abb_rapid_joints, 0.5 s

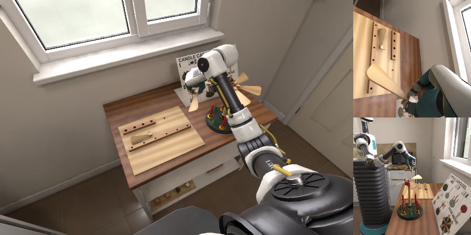R joints 28 33 100 44 -93 -47, 529 -386 1072, 17 -31 -94, 65 75 -13, 1, tips 15 36 125, 16 58 126, 7 45 62, -10 42 56, -22 42 51. Torso joints 461. Base. Head -28 49. Camera 60 -42 1560, 58 -31 -75, -47 -88 0
MoveAbsJ [28.1,32.8,100.0,44.3,-92.7,-47.0], vmax, fine, tool0;
g_MoveTo 0.6;
Set_thumb [15.3,35.7,124.6];
Set_index [15.8,57.7,125.9];
Set_middle [6.8,45.0,62.4];
Set_ring [-10.4,42.0,56.3];
Set_little [-21.8,41.5,51.2];
Set_torso [460.6];
Set_base [0.0,0.0,0.0];
Set_head [-27.9,48.7];

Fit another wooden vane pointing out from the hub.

MoveAbsJ [26.3,43.0,90.4,35.1,-82.8,-32.2], vmax, fine, tool0;
g_MoveTo 0.0;
Set_thumb [16.8,47.0,121.3];
Set_index [17.7,45.9,122.0];
Set_middle [6.8,45.0,62.3];
Set_ring [-10.6,42.3,56.1];
Set_little [-21.4,41.5,51.2];
Set_base [0.0,-0.1,0.0];
